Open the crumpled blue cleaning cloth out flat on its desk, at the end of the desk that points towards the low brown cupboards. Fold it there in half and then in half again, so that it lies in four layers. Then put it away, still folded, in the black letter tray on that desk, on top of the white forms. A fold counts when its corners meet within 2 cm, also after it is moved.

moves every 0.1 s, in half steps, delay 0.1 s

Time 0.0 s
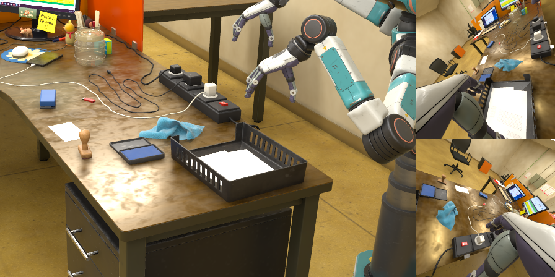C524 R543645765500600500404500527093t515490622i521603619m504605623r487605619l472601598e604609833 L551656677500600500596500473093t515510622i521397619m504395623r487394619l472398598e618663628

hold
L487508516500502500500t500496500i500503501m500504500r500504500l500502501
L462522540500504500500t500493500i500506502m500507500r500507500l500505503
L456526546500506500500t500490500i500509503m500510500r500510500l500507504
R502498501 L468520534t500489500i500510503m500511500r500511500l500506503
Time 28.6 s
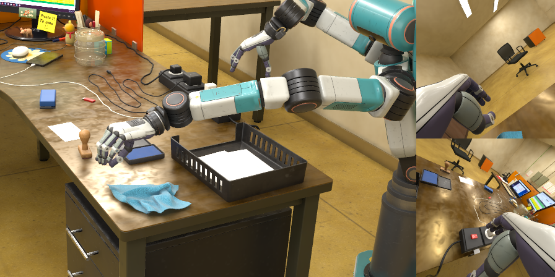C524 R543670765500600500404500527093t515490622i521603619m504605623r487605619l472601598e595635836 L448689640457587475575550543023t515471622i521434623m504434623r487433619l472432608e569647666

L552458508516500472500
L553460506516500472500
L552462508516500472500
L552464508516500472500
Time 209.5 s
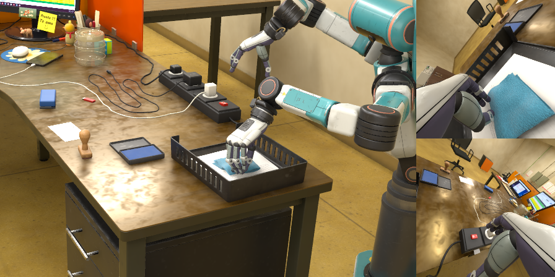C524 R543670765500600500404500527093t515490622i521603619m504605623r487605619l472601598e595636836 L534706669508599487587499549016t515467622i521435623m504437622r487441620l472439608e610656628

Lt500499500
L498498499503498492500r500501500l500501500
L497496498508496484500
L495494497510496478500i500501500
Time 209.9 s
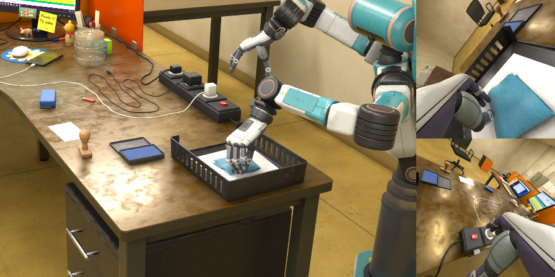C524 R543670765500600500404500527093t515490622i521603619m504605623r487605619l472601598e595636836 L533706669513599489586494550014t515466622i521436623m504437622r487442620l472440608e609651630

L493496496512496474500
L493496496512496474500t500503500i500499500m500498500r500494500l501495500
L493496496512494474500t500505500i500496500m500496500r500491500l499489500
L494496498509486482500l500490500
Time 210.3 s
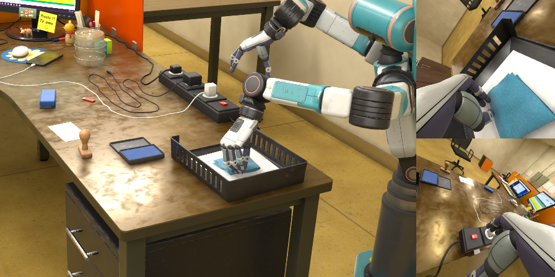C524 R543670765500600500404500527093t515490622i521603619m504605623r487605619l472601598e595636836 L533706669529596497583477551015t515467622i521437623m504437622r487441620l472440608e605644633

L496496502504476493500l500495500
L501498503501468498500
L499498502500464500500
L498498503500464500500
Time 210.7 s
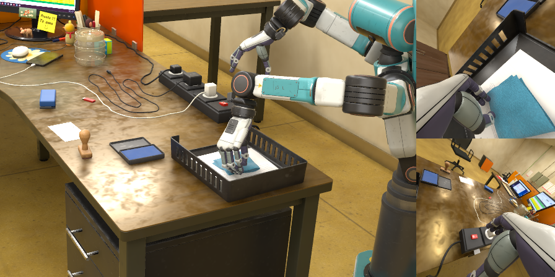C524 R543670765500600500404500527093t515490622i521603619m504605623r487605619l472601598e595636836 L532705669537593508568467565023t515471622i521433623m504434622r487434620l472431608e601638638

L498500503500466500500
L499500502500466500500
L500500500500464500500
L500498500500464500500
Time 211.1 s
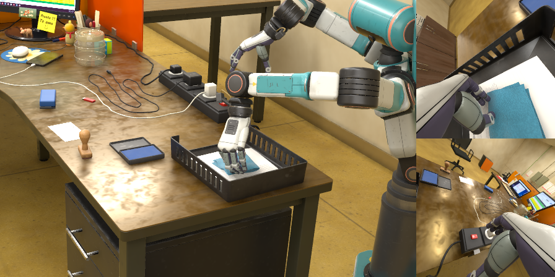C524 R543670765500600500404500527093t515490622i521603619m504605623r487605619l472601598e595636836 L531705670534593516551467579023t515471622i521433623m504434622r487433620l472431608e598636640

L500498500500466500500
L497498501497466501500
L497498505498466499500
L497498505500464500500
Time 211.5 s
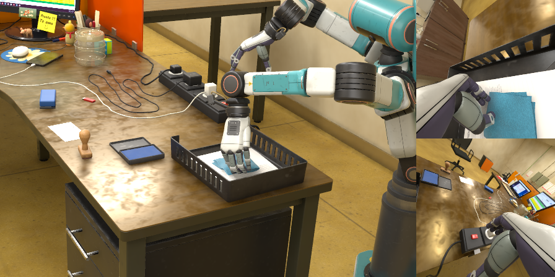C524 R543670765500600500404500527093t515490622i521603619m504605623r487605619l472601598e595636836 L531705670528593524528468590023t515471622i521433623m504434622r487433620l472431608e596633643

L496498502500464500500
L498500499500466500500
L500498500500466500500
L500498500500464500500
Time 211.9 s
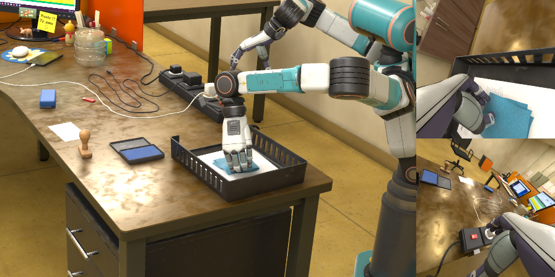C524 R543670765500600500404500527093t515490622i521603619m504605623r487605619l472601598e595636836 L530705671521593531503468595023t515471622i521433623m504434622r487433620l472431608e593632646

R501498498 L499500497500464500500
L499500497500466500500
L498498499500466500500
L499498502500474500500
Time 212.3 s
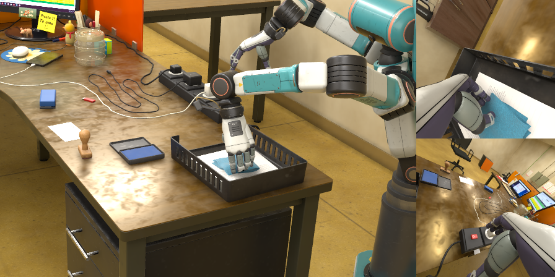C524 R543670765500600500404500527093t515490622i521603619m504605623r487605619l472601598e595636836 L529705671511593536474468591023t515471622i521433623m504434622r487433620l472431608e591631647

hold
hold
L501498498
R500500500 Lt500499500
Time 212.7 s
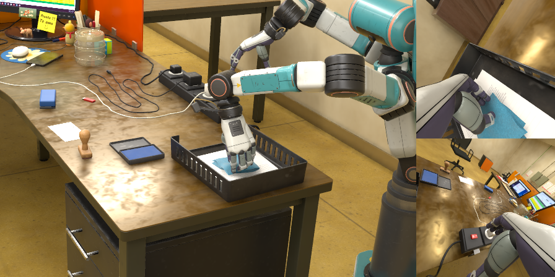C524 R544670765500600500404500527093t515490622i521603619m504605623r487605619l472601598e596636836 L529705672508593537467468589023t515471622i521433623m504434623r487433620l472431608e591631648

L501500498t501492501
hold
Lt501491500
Lt501492499
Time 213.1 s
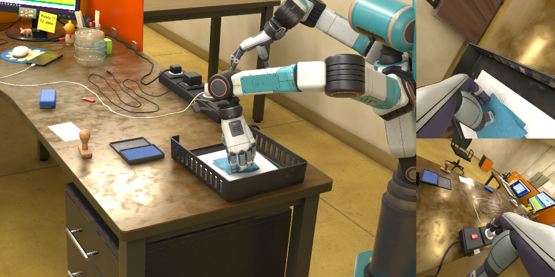C524 R543670765500600500404500527093t515490622i521603619m504605623r487605619l472601598e595636836 L529705671508593537467468589018t516466623i521433623m504434622r487433620l472431608e591631648

hold
hold
hold
hold
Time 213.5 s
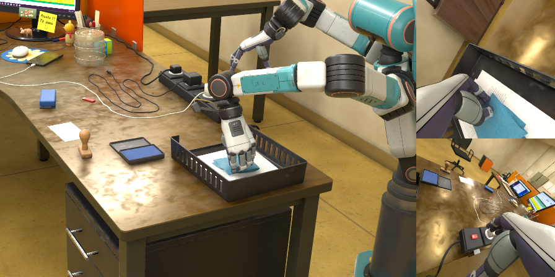C524 R543670765500600500404500527093t515490622i521603619m504605623r487605619l472601598e595636836 L529705671508593537467468589010t517458622i521433623m504434622r487433620l472431608e591631648

R502498501
hold
hold
L500498500
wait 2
L504498498
